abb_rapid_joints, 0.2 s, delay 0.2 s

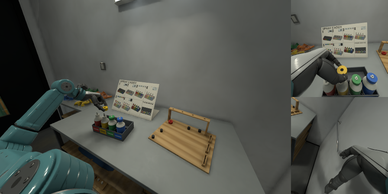R joints 25 89 55 121 104 -115 33, 332 -413 312, 0 0 -100, 100 0 0, 96, tips 15 -12 123, 21 106 124, 4 106 125. L joints 133 131 -78 103 90 -79 33, 279 652 182, 45 -33 -83, -60 -80 -1, 16, tips 16 -24 124, 15 -65 125, 7 -45 63. Torso joints 179. Base. Head 55 21. Camera 179 76 451, 53 77 -35, 82 -57 0
T_ROB_R: MoveAbsJ [25.2,88.5,54.6,121.3,104.3,-114.6,33.4], vmax, fine, tool0;
T_ROB_R: g_MoveTo 96.0;
T_ROB_R: Set_thumb [15.0,-12.0,123.1];
T_ROB_R: Set_index [21.2,105.7,124.2];
T_ROB_R: Set_middle [4.0,106.2,125.3];
T_ROB_L: MoveAbsJ [132.6,131.5,-77.7,102.7,90.4,-79.2,32.6], vmax, fine, tool0;
T_ROB_L: g_MoveTo 15.5;
T_ROB_L: Set_thumb [15.6,-24.3,124.3];
T_ROB_L: Set_index [15.1,-64.6,125.1];
T_ROB_L: Set_middle [6.9,-45.1,62.9];
Set_torso [179.1];
Set_base [0.0,0.0,0.0];
Set_head [55.3,20.7];

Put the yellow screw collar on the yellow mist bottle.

T_ROB_R: MoveAbsJ [25.1,88.5,54.5,121.5,104.3,-114.6,33.4], vmax, fine, tool0;
T_ROB_R: Set_thumb [15.0,-11.9,123.1];
T_ROB_R: Set_index [21.2,105.6,124.3];
T_ROB_R: Set_middle [4.0,106.1,125.3];
T_ROB_L: MoveAbsJ [133.5,133.0,-79.4,101.1,90.9,-78.8,28.6], vmax, fine, tool0;
T_ROB_L: g_MoveTo 0.7;
T_ROB_L: Set_thumb [16.6,-32.8,122.8];
T_ROB_L: Set_index [16.1,-57.1,123.5];
T_ROB_L: Set_middle [6.9,-45.1,62.8];
Set_base [0.1,-0.1,0.0];
Set_head [55.2,20.8];
